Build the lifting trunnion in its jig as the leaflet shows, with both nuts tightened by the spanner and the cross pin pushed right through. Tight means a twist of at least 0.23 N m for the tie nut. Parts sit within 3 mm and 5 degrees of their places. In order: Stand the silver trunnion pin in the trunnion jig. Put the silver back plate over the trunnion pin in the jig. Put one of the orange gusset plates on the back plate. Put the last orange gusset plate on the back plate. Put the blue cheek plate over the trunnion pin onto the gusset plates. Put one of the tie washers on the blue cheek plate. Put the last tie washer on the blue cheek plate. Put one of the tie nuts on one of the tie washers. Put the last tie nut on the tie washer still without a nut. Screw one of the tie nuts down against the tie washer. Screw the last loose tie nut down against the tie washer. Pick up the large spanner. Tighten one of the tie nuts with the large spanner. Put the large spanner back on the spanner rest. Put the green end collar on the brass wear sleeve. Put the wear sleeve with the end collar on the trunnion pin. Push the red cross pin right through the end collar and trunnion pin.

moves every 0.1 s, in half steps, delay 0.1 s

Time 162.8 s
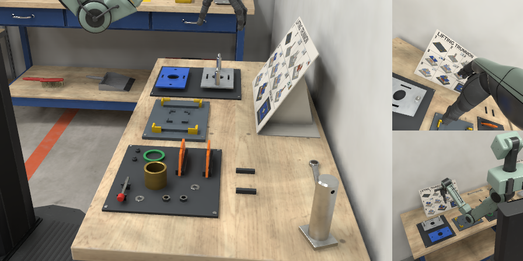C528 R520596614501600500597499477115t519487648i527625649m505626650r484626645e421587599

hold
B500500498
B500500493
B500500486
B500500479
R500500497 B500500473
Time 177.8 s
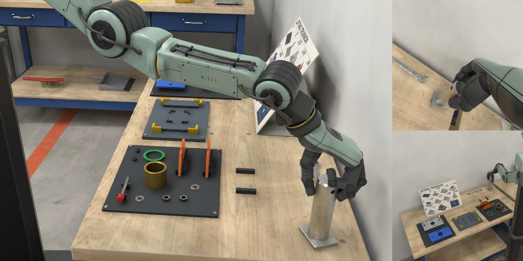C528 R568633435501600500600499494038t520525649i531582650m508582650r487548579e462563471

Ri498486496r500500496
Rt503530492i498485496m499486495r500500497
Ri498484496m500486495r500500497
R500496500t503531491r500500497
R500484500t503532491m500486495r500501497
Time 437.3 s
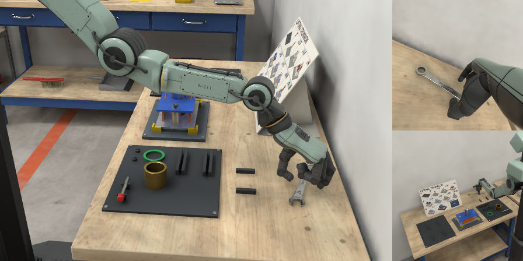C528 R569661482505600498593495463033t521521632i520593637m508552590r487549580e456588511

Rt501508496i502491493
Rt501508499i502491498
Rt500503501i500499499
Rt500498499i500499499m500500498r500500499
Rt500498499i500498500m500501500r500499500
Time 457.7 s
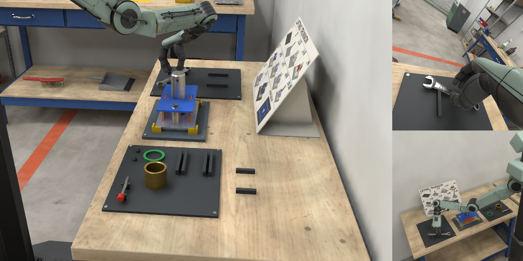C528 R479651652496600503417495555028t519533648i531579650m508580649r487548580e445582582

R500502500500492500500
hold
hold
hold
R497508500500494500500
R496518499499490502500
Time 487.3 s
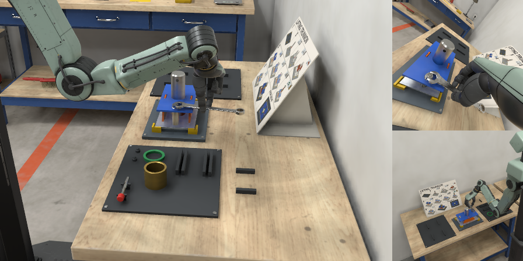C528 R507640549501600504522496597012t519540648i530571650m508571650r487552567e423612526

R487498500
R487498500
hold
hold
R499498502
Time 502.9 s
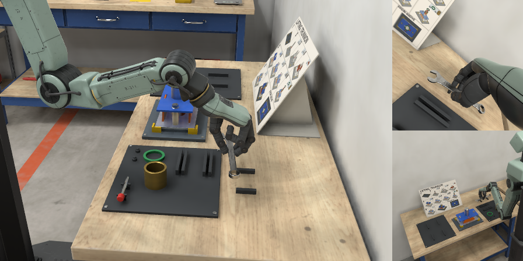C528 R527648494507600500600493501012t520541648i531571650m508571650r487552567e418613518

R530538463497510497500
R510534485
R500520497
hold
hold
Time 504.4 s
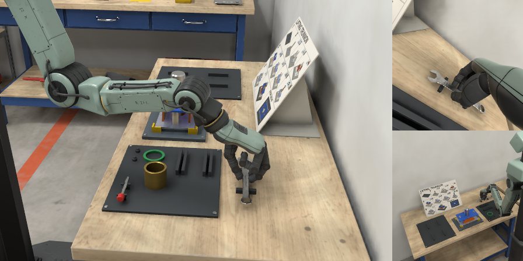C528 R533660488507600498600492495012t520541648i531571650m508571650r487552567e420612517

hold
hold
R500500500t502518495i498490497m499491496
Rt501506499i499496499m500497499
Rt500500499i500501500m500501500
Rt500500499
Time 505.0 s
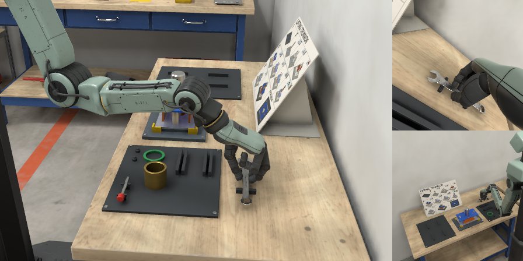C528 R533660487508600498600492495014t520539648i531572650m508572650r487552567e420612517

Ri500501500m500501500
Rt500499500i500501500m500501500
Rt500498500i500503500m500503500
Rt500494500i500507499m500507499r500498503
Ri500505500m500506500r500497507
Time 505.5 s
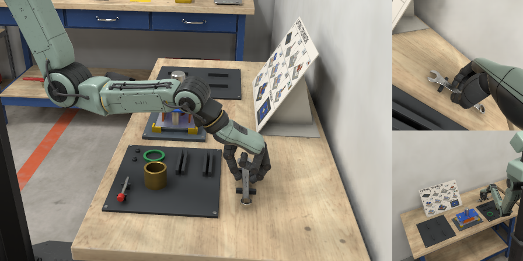C528 R533660488507600498600492495022t520536648i531576650m508576650r487552568e420612517

Rt500497501r500497508
R500498500r500499507
R500490500r500500505
R500480500
R500476500r500500502
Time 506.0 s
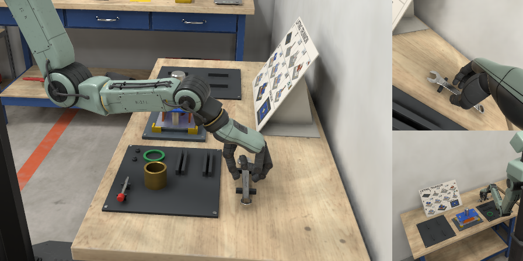C528 R533658488508600498600492495028t519532649i531579650m508580650r487549578e420612517

R500478500
R500488500
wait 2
Ri500501500
Rt500495501i499507502m500496497
Rt500482502i497522503m499482483
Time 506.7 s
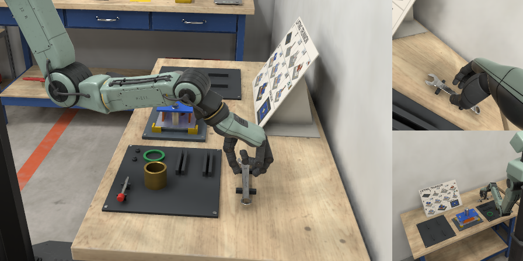C528 R533655487508600498600492495028t519532649i531580650m508579650r487549579e420612517

Rt500470502i493534501m499473461
Rt500463498i490531497m500480450
Rt500473496i493522495m501492466
Ri496510496m501499485
Rm500500494
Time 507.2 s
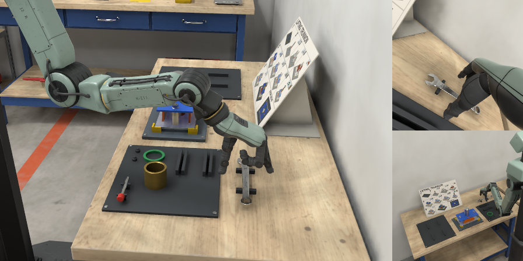C528 R533655487507600498600492495077t519490648i521621650m508551595r487549579e420612517

Rm500501495
hold
hold
hold
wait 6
R497482500500502500500t500507501i499490502
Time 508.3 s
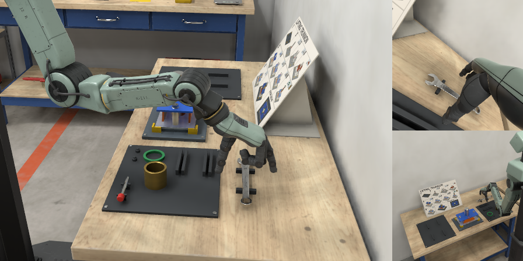C528 R533655488507600498600492495082t519487647i520625648m508552590r487549579e420612517

R492464504500506500500t500511501i499486502
R478454511500514500500t500512501i500486502
R465456518502520501500t500511500i500489500
R450470526502528501500t500511500i500489498
R438488535500532500500t500510499i500490492
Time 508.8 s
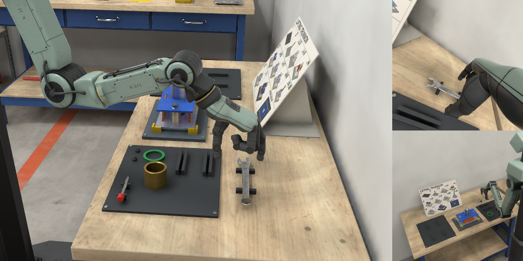C528 R525644491507600498598492479054t519505649i519603649m508552590r487549579e414615521

R432500532499534502500t500510494i501491488
R432502530500536503500t501511486i502492484
R435502529502534501500t502510482i502491488
R435506532502534501500t502507487i502491494
R437508533500534503500t501507494i501491499
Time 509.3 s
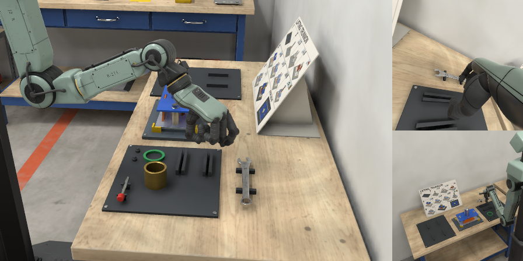C528 R507644500507600496586492449028t522522631i522587631m508552590r487549579e396619528

R435508535500534503500t500509498i501490500
R435510532500536503500t500509499i500495500
R435512529502536501500i501495500
R438516529502534501500t500506500
R438518532500534503500t500499500i500498499
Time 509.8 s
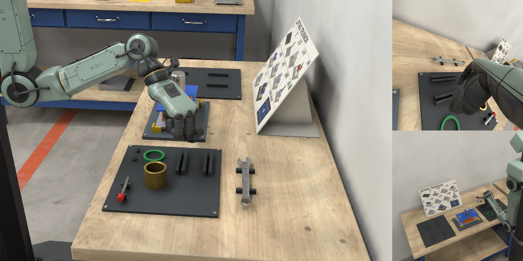C528 R489647508505600495564493423011t522534629i524577631m508552590r487549579e383619530

R439520533500534503500t501502498i501494497m500500498r500500498
R441522534502534501500t500499500i500499500m500501500r500500501
R441526532502534501500t500503500m500500501
R444530527502530504500t500503500i500498500m500501500r500499500
R462534518502520504500t501509497i501492497m500500496r500500496
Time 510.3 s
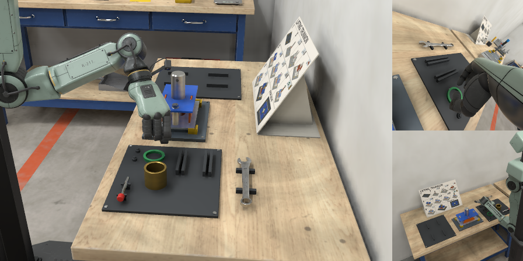C528 R473653517503600494537493407008t522536628i524574630m508552589r487549580e375619528

R481532510502512501500t500501500i500501500m500500501r500499500
R493518505m500500502r500500502
R499506502i499505502
Rt500499501
hold
hold
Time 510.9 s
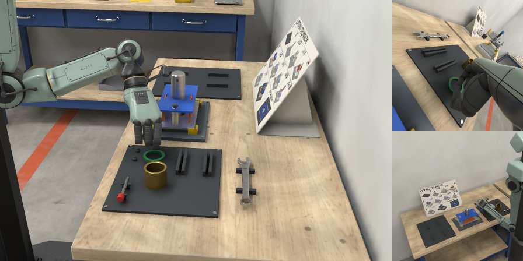C528 R470658518502600495532494405007t522537629i524575631m508553590r487548580e374618527

R497504500
R496506502500498503500
R496508502
R497508500
R500510500
R502510501
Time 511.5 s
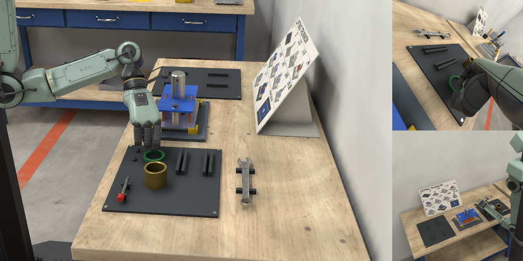C528 R470659519501600495533495406007t522537629i524575631m508553590r487548580e373618527

R500510500
R500510500
R500510500
R500510500
R500510500
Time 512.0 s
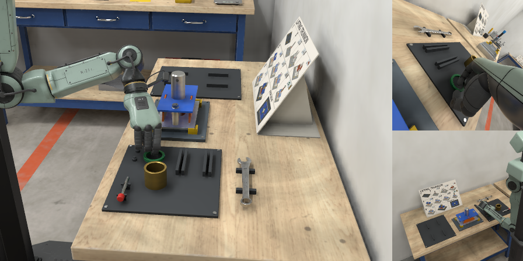C528 R470662519501600495533495406007t522537629i524575631m508553590r487548580e373618527

R499510502
R500510500
R500510500
R500500500
hold
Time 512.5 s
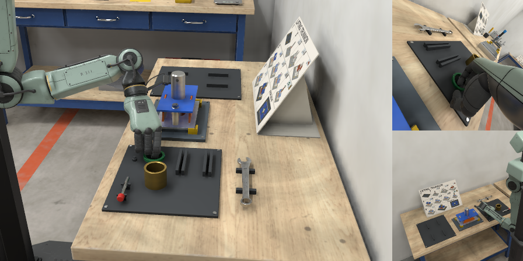C528 R470664519501600495533495406007t522538628i524575630m508553590r487548580e373618527

R500500500
hold
hold
hold
hold
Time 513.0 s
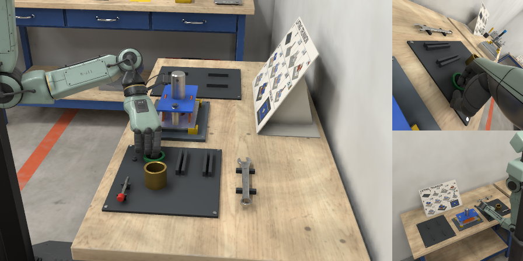C528 R470664519501600495533495406007t522538629i524575631m508553590r487548580e373618527

R503502500
Rt500502500i500498500
Rt500505500i501495500
hold
Ri501495500
Rt500502500i500495500
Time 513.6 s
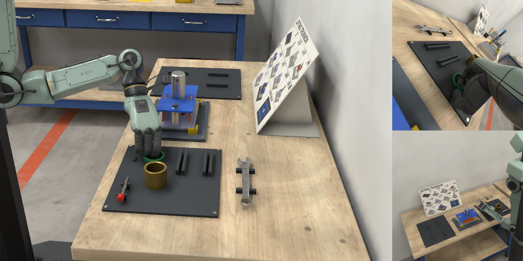C528 R470664519501600495533495406000t522542628i525570630m508553590r487548580e373618527

R502502501t500502500
Rt500503500i500496500
Rt500501499i500498499
R500502500t501507496i501493496m500500497r500500497
Rt502512493i503488493m500500496r500500496
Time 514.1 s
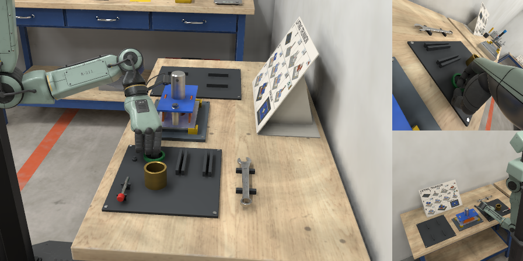C528 R470664519501600495533495406000t522544628i525566630m508553589r487548579e373618527

Rt502514493i503487493m500500496
Rt502514493i502486492m500500496r500500496
R500492500m500500496
R499482502t503514493m500500496r500500497
R499474502m500500496r500501497
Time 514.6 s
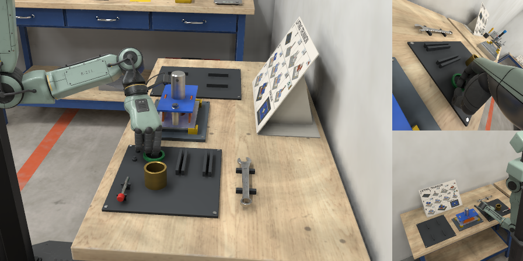C528 R470662519501600495533495406000t522545628i525565630m508553582r487548573e373618527

R501466498
R504454493m500500497r500501497
R504446483m500500497r500501497
R505450463
R504462444m500501498r500501498
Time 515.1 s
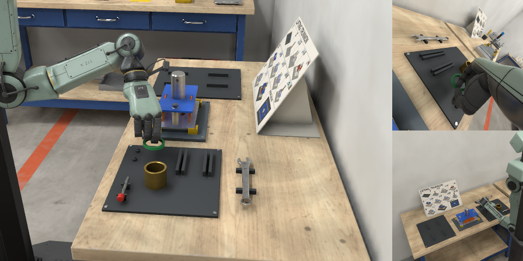C528 R471650515501600495533495406000t522545628i525565630m508553577r487550569e375619528

R503470430497500500500
R502476419496500499500
R503480417
R505484421
R505498437
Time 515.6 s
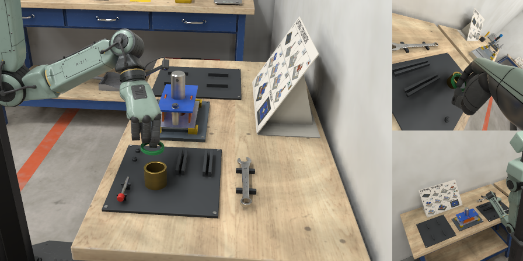C528 R472644493501600495533495406000t522545628i525565630m508554576r487551567e378619531

R505512455496500499500
R505522475
R503526490
R503518497
hold
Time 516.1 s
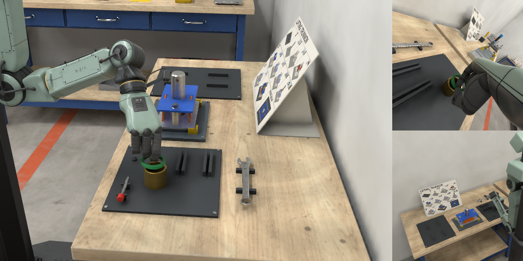C528 R473649487501600493533493406000t522545628i525566630m508554576r487551567e378619532

hold
hold
R499500502
R500504503498500496500
R503506503499500492500
R503508503499500489500
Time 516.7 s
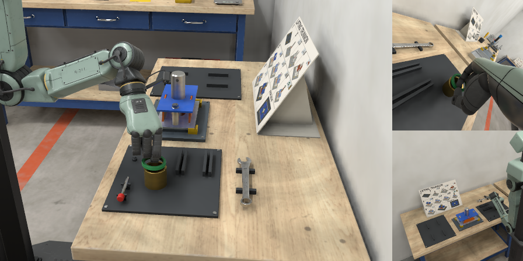C528 R473649487504600492533491406000t522545628i525566630m508554576r487551567e376619532

R502508504498500490500
R502508504498500493500
R502508501499500494500
R500508500
R500508500
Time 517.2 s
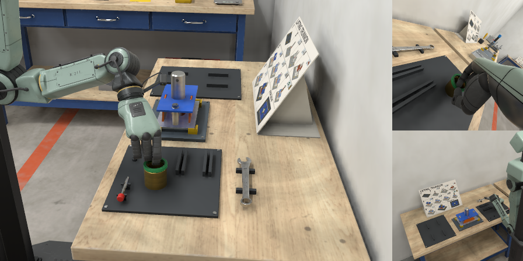C528 R474652488510599491532488406000t522545628i525566630m508554576r487551567e372618532

R500500500
hold
hold
hold
hold
hold
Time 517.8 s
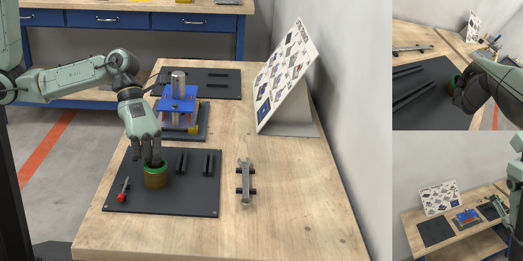C528 R474652488510599491532488406000t522545628i525566630m508554576r487551567e372618532

Rt503513494r500501500
Rt501507497i501493496
Rt500499500i500499500r500499500
Ri500501500r500499500
Rt500499500
Rt500499500i500501500
Rt500498500i500502500
Rt500494500i499506499m500500501r500500501
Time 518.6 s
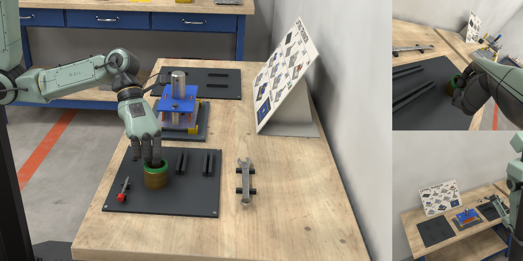C528 R474652488511599491532488406000t522542628i525568631m508554576r487551567e372618532

Rt500494500i499508499m500499506r500498506
Rt500497500i499505500m500500507r500499506
Rm500500507r500499507
R499492502t501501501m500500507r500499506
R500480503m500500503r500499505
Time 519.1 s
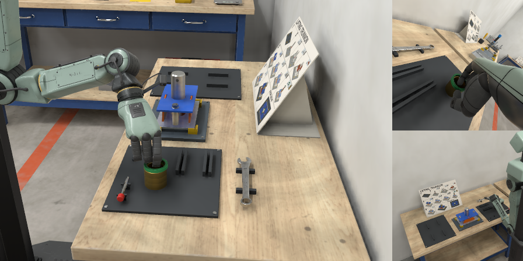C528 R474651488510599491532488406007t522538628i524575630m508553585r487549576e372618532

R502468501m500500503r500500503
R500462500m500500502
R498464499
R500472497m500500502
R501484498
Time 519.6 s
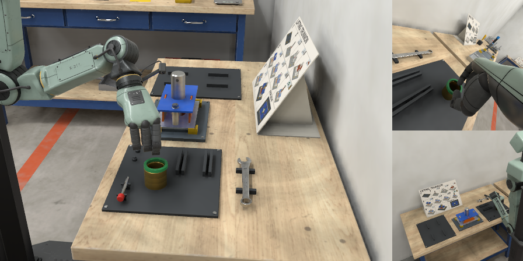C528 R474642488511599491532488406006t523538629i524575630m508553589r487549579e375618532

hold
R500498500
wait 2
Rt500498502i500502503m500500501
Rt500489511i499513514m499501516
Rt500471520i501530520m498513540
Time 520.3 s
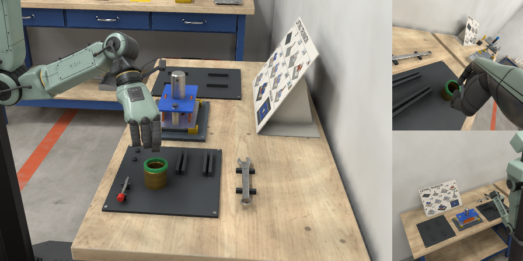C528 R474641488510599491532488406009t523537630i523577633m508553591r487549579e375619532

Rt498462516i505542513m499548553
Rt498464506i507530504m501563539
Rt498478499i506514499m502548516
Rt498489498i503506499m502526502
Rt499496499m501513500
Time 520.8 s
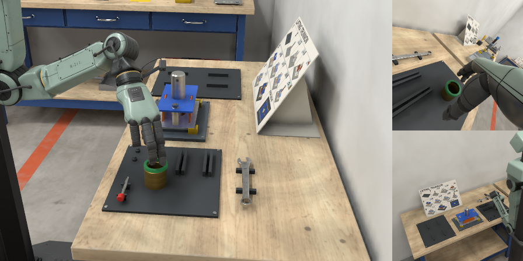C528 R474641488510599491532488406110t520489648i530622650m508615650r487549579e375619532

Rm500508500
Ri500499500m500499500
R501492498t500504501i500494501m500493500
R503480497t500507501i500491500m500490500
R505480494500498503500t500509501i500490500m500490500
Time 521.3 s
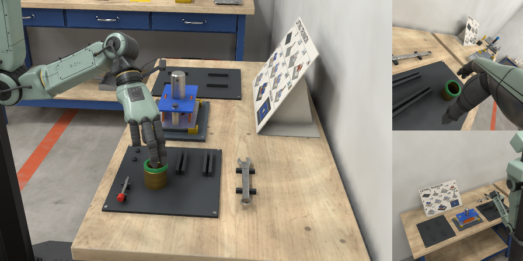C528 R474640487511599491532488406111t520489648i530620650m508619650r487549579e376619532

R504492488503494505500t500510500i500491500m500490500
R507504482504490508500t500510500i500491500m500490500
R509516476507486511500t500510500i500495500m500495500
R508522478507486511500t500505500i500495500m500496500
R505520484504490508500t500505500
